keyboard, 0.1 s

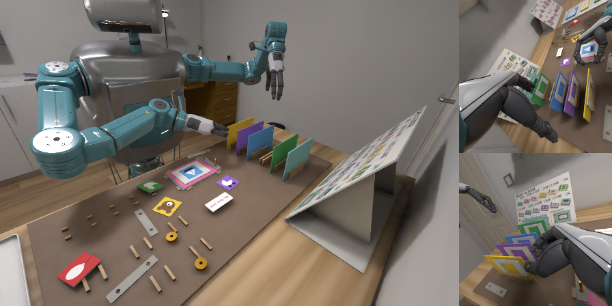R -18 316 691, 63 46 62, 71 -2 -71, 24, tips 15 27 124, 21 66 125, 4 66 125. L 165 200 790, 0 100 0, -9 0 100, 96, tips 15 12 123, 21 -106 124, 4 -106 125. Base. Camera 1230, 2 52 86, 100 -4 0

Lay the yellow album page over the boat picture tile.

-
